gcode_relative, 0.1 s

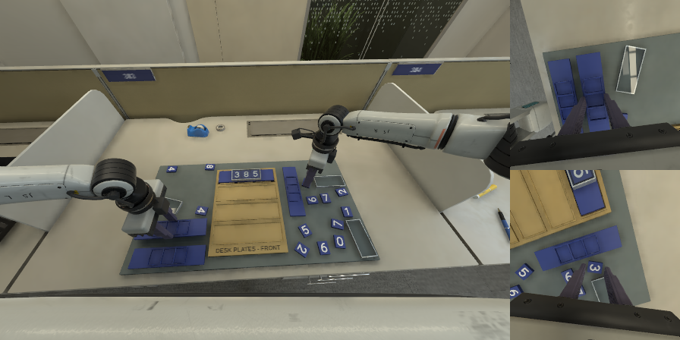R 515 -201 49, 0 0 -100, 91 -41 0, 45. L 328 262 53, 0 0 -100, 100 6 0, 44. Base. Head 0 52. Camera 145 0 574, 61 0 -79, 0 -100 0

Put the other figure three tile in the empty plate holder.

T2 G91 G1 X8.6 Y-13.8 Z8.3 A0.0 B0.0 C0.0 S37.5
